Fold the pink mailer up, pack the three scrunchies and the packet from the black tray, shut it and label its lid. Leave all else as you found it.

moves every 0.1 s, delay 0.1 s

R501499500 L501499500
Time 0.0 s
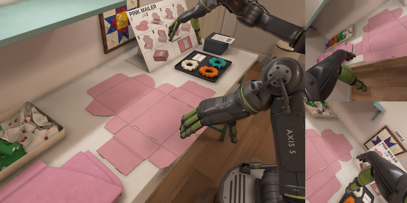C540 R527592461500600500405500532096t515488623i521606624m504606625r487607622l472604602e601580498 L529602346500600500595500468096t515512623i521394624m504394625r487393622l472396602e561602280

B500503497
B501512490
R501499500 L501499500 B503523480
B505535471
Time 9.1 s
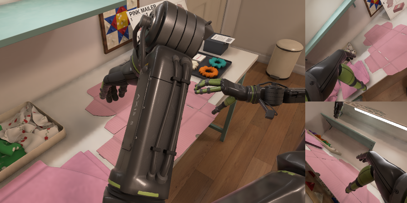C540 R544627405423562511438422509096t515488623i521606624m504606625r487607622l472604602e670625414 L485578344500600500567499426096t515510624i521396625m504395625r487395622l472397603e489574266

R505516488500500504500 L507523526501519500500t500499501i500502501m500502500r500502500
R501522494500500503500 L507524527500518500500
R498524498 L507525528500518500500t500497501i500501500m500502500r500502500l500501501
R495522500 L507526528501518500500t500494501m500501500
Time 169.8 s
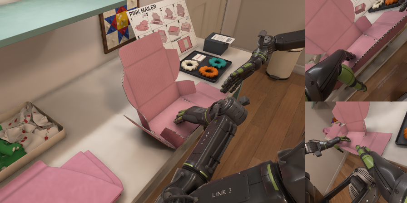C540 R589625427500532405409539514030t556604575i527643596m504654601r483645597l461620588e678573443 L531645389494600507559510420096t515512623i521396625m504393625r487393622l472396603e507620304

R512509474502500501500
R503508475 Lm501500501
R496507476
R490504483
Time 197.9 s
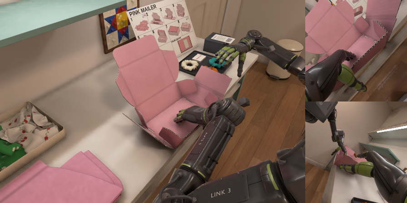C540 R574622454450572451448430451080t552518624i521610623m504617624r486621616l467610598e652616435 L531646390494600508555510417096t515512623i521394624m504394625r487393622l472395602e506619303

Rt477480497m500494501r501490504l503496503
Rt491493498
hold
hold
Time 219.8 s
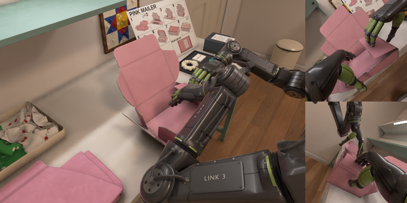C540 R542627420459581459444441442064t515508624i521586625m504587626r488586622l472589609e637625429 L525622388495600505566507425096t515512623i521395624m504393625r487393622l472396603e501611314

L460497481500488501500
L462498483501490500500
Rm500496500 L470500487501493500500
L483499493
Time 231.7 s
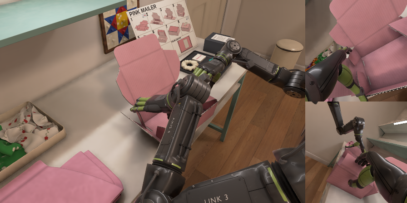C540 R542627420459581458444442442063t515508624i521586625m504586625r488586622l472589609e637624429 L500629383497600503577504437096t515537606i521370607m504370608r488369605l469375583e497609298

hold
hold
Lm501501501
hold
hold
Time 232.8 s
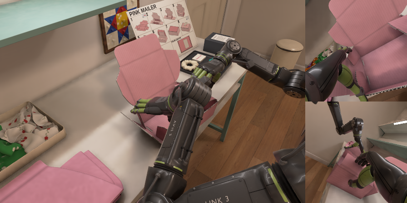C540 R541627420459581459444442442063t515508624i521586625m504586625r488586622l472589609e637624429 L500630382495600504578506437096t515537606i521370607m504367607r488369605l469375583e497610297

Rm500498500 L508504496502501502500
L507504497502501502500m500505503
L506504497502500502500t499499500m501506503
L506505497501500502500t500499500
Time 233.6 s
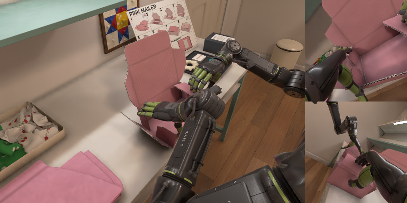C540 R542627420459581459443442442063t515508624i521586625m504586625r488586622l472589609e637624429 L504632381487599510577516438096t514537606i521370607m504370608r488369605l469375583e500613294

Lt501500500
hold
Lm501503502
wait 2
L501503499500500499500
Rm500499500 L503504499500500500500
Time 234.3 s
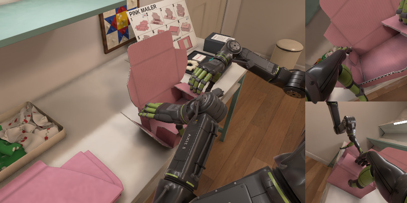C540 R541627420459581459443442442063t515508624i521586625m504586625r488586622l472589609e637624429 L505633380486598512576519438096t515537606i521370607m504370608r488369605l469375583e500614292

L504505498500500501500m501503502
L506505498501500501500
L506506498501500501500m501503502
L506506499501500501500
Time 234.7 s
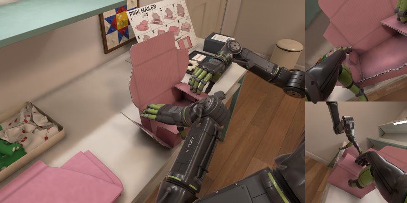C540 R542627420459581459443442442063t515508624i521586625m504586625r488586622l472589609e637624429 L506634380483598514576522438096t515537606i521370607m504370608r488369605l469375583e501615291

L506506499501501501500
Rm500499500 L506506499
L504505499500500500500
L503504499
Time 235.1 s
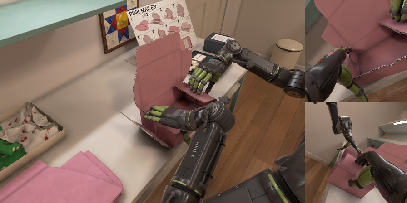C540 R542627420459581459443442442063t515508624i521586625m504586625r488586622l472589609e637624429 L508636380480597516575526439096t515537606i521370607m504370608r488369605l469375583e503617290

L502503499
Lm501503503
hold
hold
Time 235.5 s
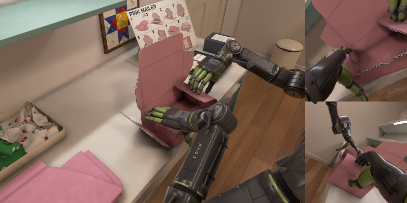C540 R542627420459581459443442442063t515508624i521586625m504586625r488586622l472589609e637624429 L509636379479596517575527439096t515537606i521370607m504369608r488369605l469375583e504617290

Lt500498502i500503502m500502501r500502501l501501502
L499501501t500495504i500505503r500504503l501503504
L498500501t500489508i500508505m500504502
L498499501t500489507i500507504m500505502r500504504l501503504
L499498501t500485509i500509505m500507504
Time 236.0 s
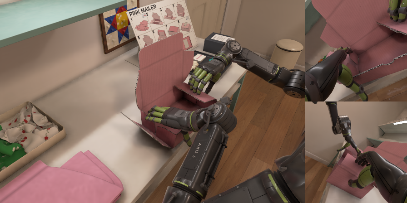C540 R542627420459581459443442442063t515508624i521586625m504586625r488586622l472589609e637624429 L509636380479596517575527439096t515529612i521376611m504371608r488373608l470378587e503617291

L499498501t500488506i500507503r500504503l501503503
L499498501t500489506i500506503m501506504r500504503l501503503
L498498501t500498501i500501501m501503502e496496502
Rm500500501 L498498501t500504499i500498500r500503502l500502502
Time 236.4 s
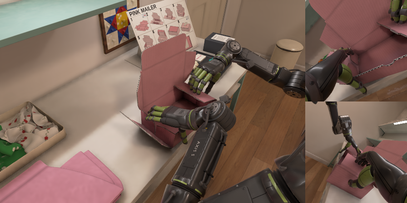C540 R542627420459581459443442442063t515508624i521586625m504586625r488586622l472589609e637624429 L509635380480597516575526439096t515515620i521385616m504375611r488378612l471381591e503617291

L498498501500500500500t500508497m500501502r500503502l500503503
L499497501t500503499i500500501m500503503
Lt500498501i500502502m500504504
Rm500500499 L500498500t500494502i500504503m500505503
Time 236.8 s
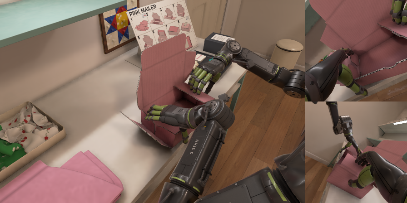C540 R542627420459581459443442442063t515508624i521586625m504586626r488586622l472589609e637624429 L508635381480597516575526439096t515521618i521383616m504377613r488381614l471384593e502616292

Lt500493502i500505503m500505503
Lt500493502i500505502m500505503
Rm500499500 Lt500494502i500504502m500506503
Lt500495502i500503502r500506504l500505504
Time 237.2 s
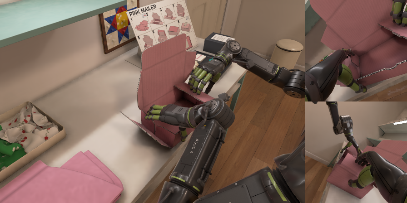C540 R542627420459581459443442442064t515508624i521586625m504587625r488586622l472589609e637624429 L508634381479596517575526439096t515513620i520389619m504380616r488381614l472385594e502616292

Lt500501500i500500501m500504502
Lt500506498i500498499m500503502r500506504l500505504
Li500498499m500504502r500504502l500503502
Rm500499501 Lt497511495i501493496m500501501r500494497l500495496
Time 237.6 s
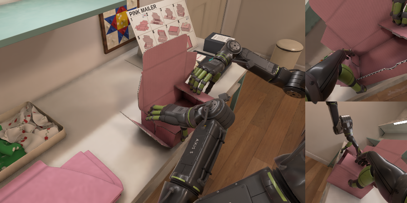C540 R542627420459581459443442442063t515508624i521586625m504587625r488586622l472589609e637624429 L508634381479596517575527439096t515514620i520389620m504381617r488387618l471390598e502616292

hold
hold
Lt502503499m500501501
Rm500499500 Lt503501500r500500499
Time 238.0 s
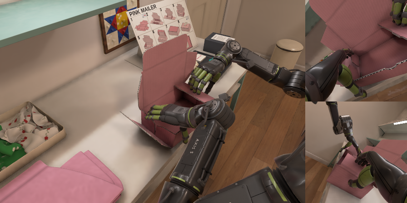C540 R542627420459581459443442442063t515508624i521586625m504586626r488586622l472589609e637624429 L508634381479596517575527439096t512523616i521383617m504381617r488381615l471385594e502616292

R500501498t500499500 Lt502499501i500499500r500501500l500501500
R499502498501502499500 L499500500t501494503i500501501m500502501
R498504497502503498500 Lt500489504i499504502m500504501r500502501l500501501
R498504497502502497500 Lt501484505i499508503m500505502r500501501
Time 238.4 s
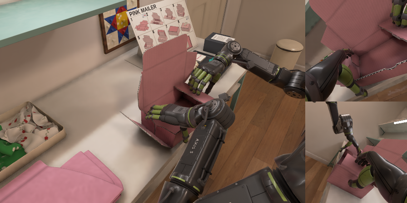C540 R541627420459582459443442442064t515507624i521586625m504586626r488586622l472589609e638625429 L508634381479596517575527439096t515522617i521382617m504381617r488382615l472386595e502616292

R498505498503502495500t500501500l500499500 L499500499i500506502r500502501l500502502
R498505498505501495500m500499500 L499499500t501486503i500507502m500507502r500504502l500504503
R498504498505500495500t500503500i500498500r500498500l500498500 Lt500496502i500501501m500505502
R499504498505500495500t500508500i500495500m500497500r500494500l500497500 L499500500t500501500i500499500r500503502
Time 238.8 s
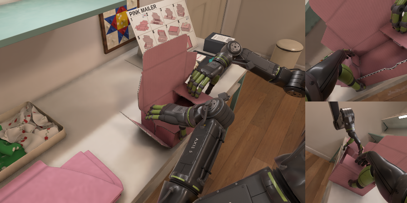C540 R541630419463586465437449441063t515508624i521586625m504586625r488586622l472588609e638624430 L507634381479596517575526439096t515506622i521392620m504384618r488385617l471389597e502616292

R499504499505500495500m500498500l500494500 L498500500t500500501i500499500l500501501
R499504499505500495500 L498499500t500496500i500502501m500505502r500502502l500502502
R499504499505500494500l500498500 Lt500493501i500504502r500502502
R499504499505500494500t500497500m500497500r500501500l500502500 L499499500t500492501i500504502m500506502r500503502l501503502
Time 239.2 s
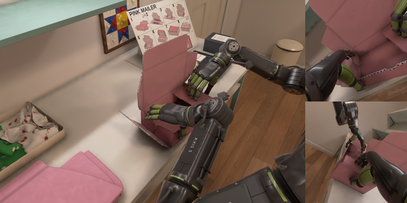C540 R540631419469590471434457438054t515515624i521583625m504584625r488581622l472582609e636622432 L507633381479596517575526439096t515507623i521391620m504385619r488388618l471390598e502615293

R500504499505500495500t500502500i500498500m500499500r500497500l500498500 L500499500500501499500t500491502i500504502m500506503
R501504499505500495500t500506499i500496500m500498500 L499499500t501490502i500504502m500506503
R501503499505500495500m500499500 Lt501492502i500504502m500504502r500502501l500501501
R501502499504500497500t500506500i500495500m500498500r499498500l500498500 L500498500t501491502i500508503m500508503r500507501l500505503
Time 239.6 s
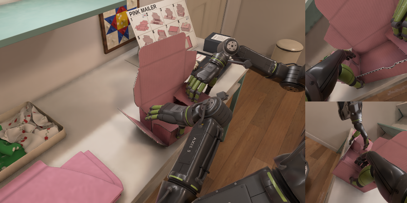C540 R540634419477595478431468435049t515518624i521581625m504582625r488578622l472580609e635620434 L506633382480597517574526438089t515498624i521397623m505391622r488390620l472393601e501615292

R501502499502500498500t500496501i501498500m500497500r499502500l500502500 L500498501t500495502i500505503m500506503r499506501l500504503
R501501499501500499500t499494501m500497500r500502500 L500497501t500507500i500499501m500501502r499501500l500501501
Rt499494500 Lt500518496i500492497m499495499r500495499l500497498
Rt500498500 Lt500520495i500491496m499494498r500494499
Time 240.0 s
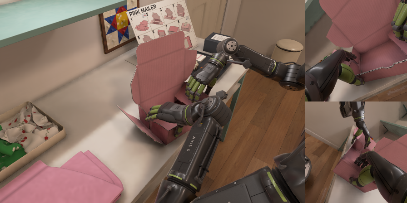C540 R541634419480596481430472434050t515515625i521580625m504580625r487579622l472581609e634620435 L506633382480597517574526438085t515498626i521399626m505396625r487395621l472397603e501615293

Ll500497498
Rt500501500i500498501m500499500 Lm500498500
hold
R500500499501500499500t500503500i500498500r500495500l500495500
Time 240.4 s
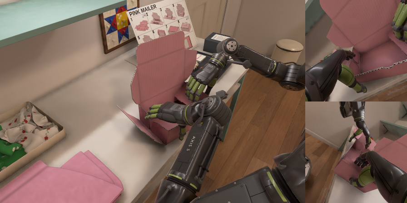C540 R541634419480596481430472434050t515514625i521579626m504580625r488579622l472582609e634620434 L506633382480597517574526438096t515514621i521392622m504391624r487390620l472393601e501615293

R500502499502500498500t501508499i500496499m500498499
R500503499503500497500 L500499499
R500504499504500496500t500507499i500496500m500497500r500497500l500497500
R500504499505500496500i500496500r500497500
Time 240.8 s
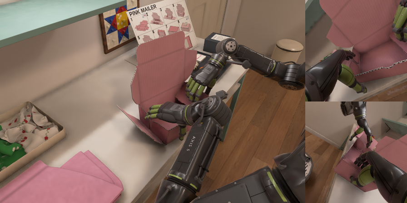C540 R541635419483597484429476434043t515520624i521577625m504578624r488575622l472577609e633619435 L506633382480597517574526438096t515515621i521392622m504391624r487390620l472393600e501615293

R501504499505500495500m500498500l500497500
R501504499504500495500t500504500i500496500m500498500r500498500l501497500
R501503500504500496500t500504500i500496500m500498500r500498500
R502504500504500496500i500496500m500498500r500498500l500498500
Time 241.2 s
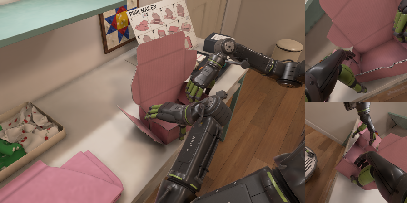C540 R541637420490599490428485432037t515523624i521575625m504575625r488571622l472573609e631618436 L506633382480597517574526438096t515515621i521392622m504391624r487390620l472393600e501615293

R503503500504500496500t500504500i500495500m500497500r500498500l500498500
R503502500504500496500t500504499i500495499r500498500l500498500
R503502501504500496500i500495499m500497500r500497500l500497500
R502502501504500497500t500504499i500495499m500497500r500497500
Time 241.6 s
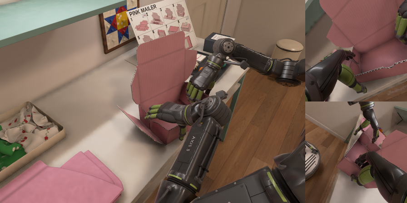C540 R542638420496600495427494432030t515527623i521571625m504572625r488569622l472571609e630617437 L506633382480597517574526438096t515515621i521392622m504391624r487390620l472393600e501615293

R502501501503500498500t501504500l500498500
Rt500506500i500496500m500498500
R501500500501500499500t500507499i499495500m500498500r500499500l500499500
Rt500508498i499493499m500497499r500498500l500498500
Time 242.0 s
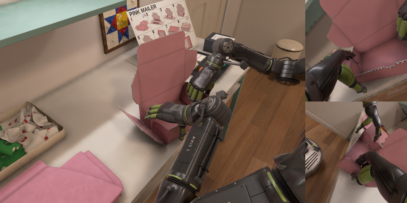C540 R543639421498600499427498432024t515530624i521569625m504569625r488566622l472568609e629616438 L506633382480597517574526438096t515515621i521392622m504391624r487390620l472393600e501615293

Rt501509497i500492498m500496499r500497500l500497500
Rt501510497i500492498m500496499l500497500
Rt501511497
Rt501512497
R501499500t501514496i500491498r500498500
R502500500501500499500t501515496m500496500r500497499l500499500
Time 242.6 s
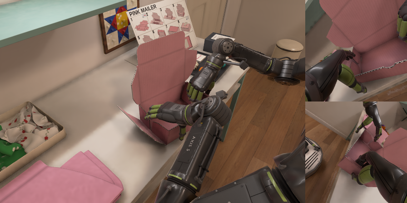C540 R543639421499600499427499432020t515532623i521567625m504566624r488564622l472565609e629616438 L506633382480597517574526438096t515515621i521392622m504391624r487390620l472393600e501615293

Rt502516495i499489497m500496499r500496499
R502500500501500498500t502517495i499488497m500495499l500498500
R502501500t502518494i499487497m500494498
R502501500501500499500
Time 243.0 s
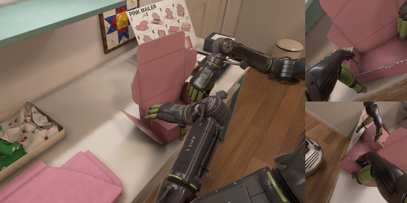C540 R543639421500600500427500432018t515533623i521566625m504566625r488563622l472564609e628616438 L506633382480597517574526438096t515515621i521392622m504391624r487390620l472393600e501615293

R502502500t502519493
hold
hold
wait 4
Rt502523491i500485495m500493498r500496499
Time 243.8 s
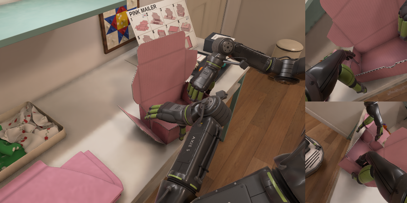C540 R543639421501600501427501432018t515533623i521566625m504565625r488563622l472563609e628615438 L506633382480597517574526438096t515515621i521392622m504391624r487390620l472393600e501615293

R502501500500500500500t502525490i500484495
R502500500i500483495m500492498l500499500
R501499500t503525490
R501498499500500500500r501496499
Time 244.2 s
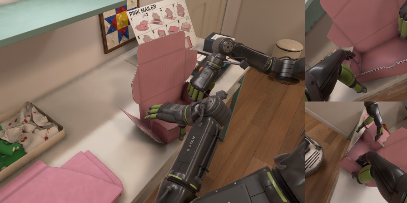C540 R543639421501600501427501431015t515534623i521564625m504563625r487561622l472562609e629615438 L506633382480597517574526438096t515515621i521392622m504391624r487390620l472393600e501615293

R501498499499500501500
Rt503525489i499485495m501494498r500497499l501498500
hold
hold
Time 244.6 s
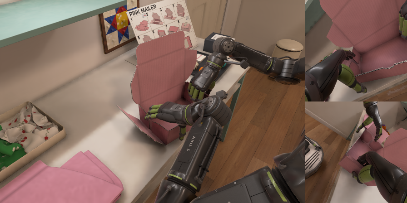C540 R544639421500600500427500431010t515537623i522562625m504561624r488560621l472561609e629616438 L506633382480597517574526438096t515515621i521392622m504391624r487390620l472393600e501615293

Rt502522491i499485495m500494498l500499500
hold
hold
Rt502519492i499485495m500494498r500498500l500499500
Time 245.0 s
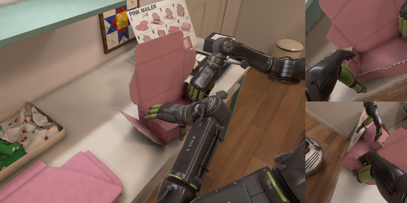C540 R544639421500600500427500432004t515541622i521560625m504559624r487558621l473559609e629616438 L506633382480597517574526438096t515515621i521392622m504391624r487390620l472393600e501615293

hold
hold
Rt503521491i498484494m500493498r501497499l500498500
hold
hold
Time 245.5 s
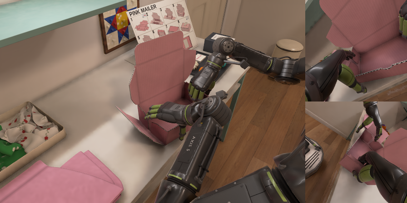C540 R544639421500600500427500432004t515540622i520560625m504559625r488558621l472558609e629616438 L506633382480597517574526438096t515515621i521392622m504391624r487390620l472393600e501615293

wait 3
R501500500501500499500t503519492i501486495r500498499
R500500500t502518493
R500501499501500499500t502516493i500487495m501494497r500499500
Rt502516494i499488496m501495498
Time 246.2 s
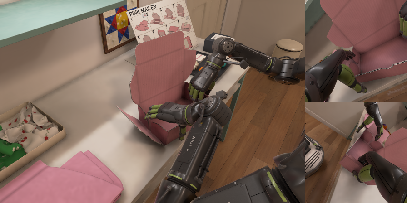C540 R544639421501600500427501431004t515540623i522559625m504558625r488557621l472557609e629615438 L506633382480597517574526438096t515515621i521392622m504391624r487390620l472393600e501615293

R500501499501500499500t502516494i499489496
R500503499501500499500t502515494
R500503499501500499500m500496498
R500504499501500499500i499490496
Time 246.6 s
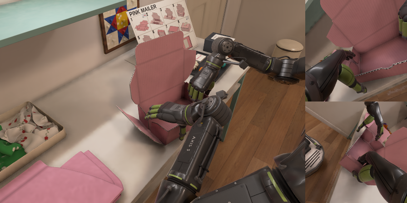C540 R543639421502600502427502431004t515539623i521559625m505558625r488557621l472557609e628615438 L506633382480597517574526438096t515515621i521392622m504391624r487390620l472393600e501615293

R501505499501500498500
R501505499501500498500t501514495
Rt501515495
R501505499501500499500
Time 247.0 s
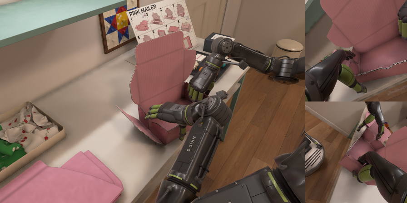C540 R543640421503600503427504432004t515539623i521558625m504557624r488557621l472557609e627615438 L506633382480597517574526438096t515515621i521392622m504391624r487390620l472393600e501615293

hold
R501504500
Ri499492498m500497499r500499500
hold
Rt502519492i500490496m500496498r500498499
R501504500501500498500t502523490i500487495m500495498r500497499
